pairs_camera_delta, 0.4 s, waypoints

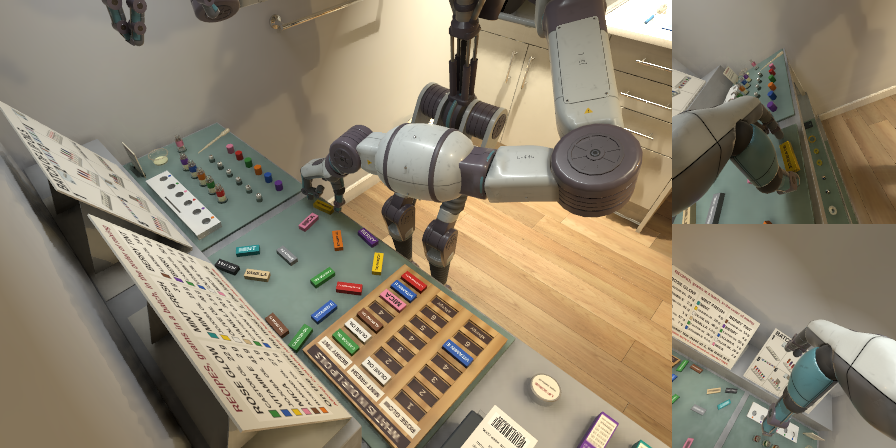R -267 -336 673, 5 70 72, -71 53 -47, 119, tips 21 -13 152, 30 130 154, 6 130 155. L -34 -64 1101, 5 70 72, 82 38 -42, 45, tips 22 -13 153, 22 -103 154, 9 -55 92. Camera 782, -4 -70 -71

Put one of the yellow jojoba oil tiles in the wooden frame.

R: position x=+0 y=+0 z=+0 | L: position x=+0 y=+7 z=+7 rotation rx=-0.1 ry=-0.1 rz=+0.0 grip=-13 thumb thumb_x=+0 thumb_y=-8 thumb_z=+0 index index_x=+0 index_y=+8 index_z=+0 middle middle_x=+0 middle_y=+0 middle_z=+0
